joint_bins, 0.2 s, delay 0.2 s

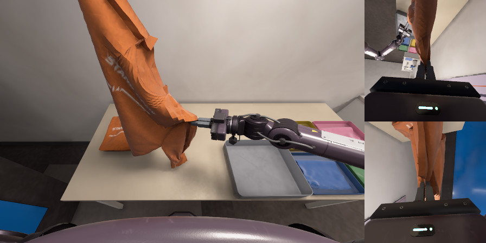R joints 80 73 -103 125 -3 16 66, 454 -47 457, 31 92 -24, -95 30 -5, 3. L joints 170 30 -144 69 -39 85 -86, 498 179 890, 25 -63 -74, 95 32 5, 3. Torso joints 935. Base. Head 0 50. Camera 133 -1 847, 64 0 -77, 0 -100 0

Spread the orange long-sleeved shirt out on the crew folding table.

140 137 134 128 109 138 133 9 126 130 128 126 111 127 106 12 128 128 128 128 128 128
